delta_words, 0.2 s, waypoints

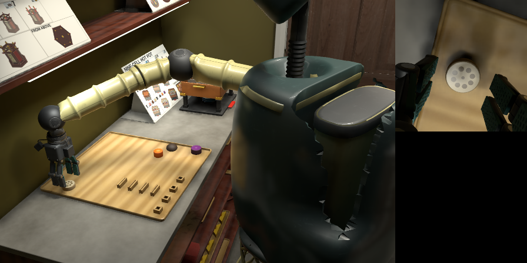R -492 772 1124, 1 100 0, 36 0 93, 66. Base. Camera 828, -1 47 88, 100 3 0

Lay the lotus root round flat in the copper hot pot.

R down 2 tipaway 0 B500500500
